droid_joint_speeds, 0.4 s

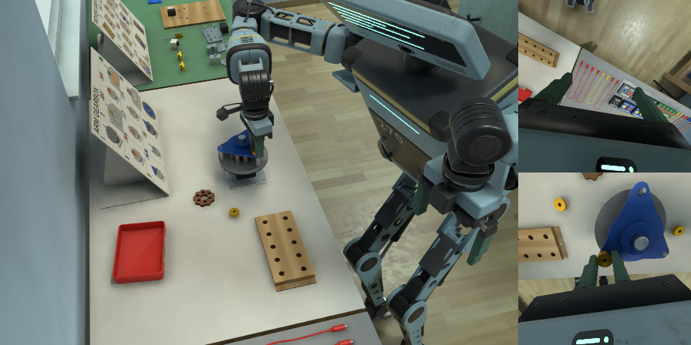R joints 124 61 -97 130 -87 88 76, 388 -252 951, 0 0 -100, -12 -99 0, 25. L joints 19 125 36 107 -48 101 -145, 367 360 1221, 0 0 -100, 0 100 0, 110. Torso joints 415. Base. Camera 885 712 1894, -33 -64 -69, -87 49 -4

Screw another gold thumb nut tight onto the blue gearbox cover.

[0.00, 0.01, 0.01, 0.00, 0.00, 0.00, 0.00, 0.65, 0.00, 0.00, 0.00, 0.00, 0.00, 0.00, 0.00, 0.00, 0.000, 0.000, 0.000, 0.000]
